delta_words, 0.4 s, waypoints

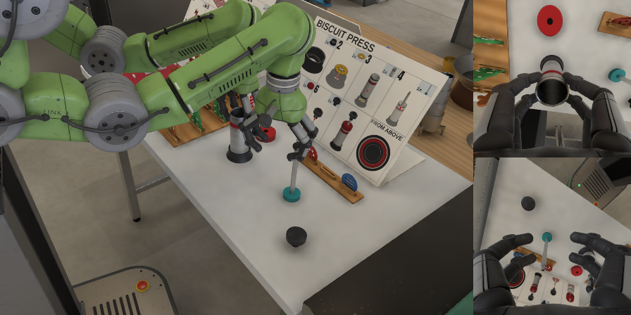R 82 540 657, 0 100 0, -91 0 41, 52, tips 19 -34 133, 18 34 134, -18 34 133, -18 -34 133. L 9 612 873, 1 100 0, 69 0 -72, 29, tips 19 22 145, 18 -23 145, -18 -23 145, -18 23 145. Base. Camera 735, 0 65 76, 100 0 0

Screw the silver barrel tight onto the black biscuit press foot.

R right 2 down 1 close 1t500500500i500500500m500500500r500500500 L left 1 up 3 tipaway 0 open 2t500501500i500499500m500499500r500502500 B500500500
